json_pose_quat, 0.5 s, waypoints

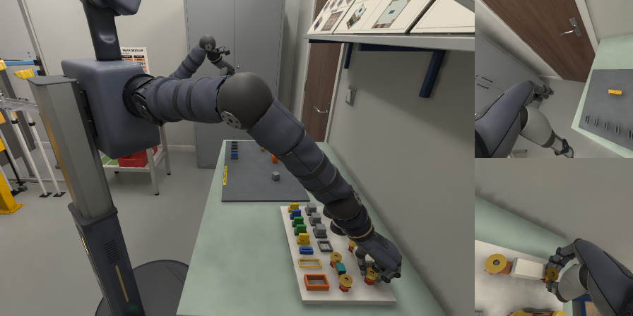R 264 -786 52, 0 0 -100, 41 -91 0, 16, tips 11 30 123, 25 60 125, 4 62 125, -10 43 56, -22 42 51. L 615 70 340, 0 0 -100, -100 0 0, 96, tips 15 12 123, 21 -106 124, 4 -106 125, -13 -107 122, -28 -104 102. Base. Camera -260 -823 572, 65 61 -45, 69 -73 0
{"right": {"position": [0.264, -0.786, 0.052], "rotation": [0.001, 0.978, 0.210, 0.002], "gripper": 0.016, "thumb": [0.011, 0.030, 0.123], "index": [0.025, 0.060, 0.125], "middle": [0.004, 0.062, 0.125], "ring": [-0.010, 0.043, 0.056], "little": [-0.022, 0.042, 0.051]}, "left": {"position": [0.615, 0.070, 0.340], "rotation": [0.000, 0.707, -0.707, 0.000], "gripper": 0.096, "thumb": [0.015, 0.012, 0.123], "index": [0.021, -0.106, 0.124], "middle": [0.004, -0.106, 0.125], "ring": [-0.013, -0.107, 0.122], "little": [-0.028, -0.104, 0.102]}, "base": [0.000, 0.000, 0.000]}

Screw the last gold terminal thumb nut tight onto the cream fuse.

{"right": {"rotation": [0.002, 0.993, 0.119, -0.001], "gripper": 0.001, "thumb": [0.023, 0.062, 0.109], "index": [0.021, 0.045, 0.119], "middle": [0.005, 0.046, 0.117], "ring": [-0.010, 0.042, 0.056]}, "left": {"rotation": [-0.001, 0.707, -0.707, 0.000]}}
